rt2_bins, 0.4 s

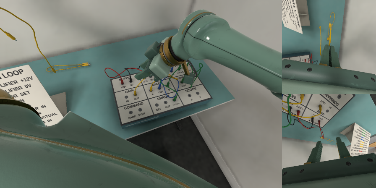R 378 144 285, -3 61 -79, -100 -6 -1, 40. L 296 591 437, 22 21 -95, 81 51 30, 3. Base. Head 26 60. Camera 131 28 607, 45 22 -87, 43 -90 0

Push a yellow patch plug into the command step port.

0 128 128 128 128 128 128 163 128 128 128 128 128 128 255 95 114 127 128 128
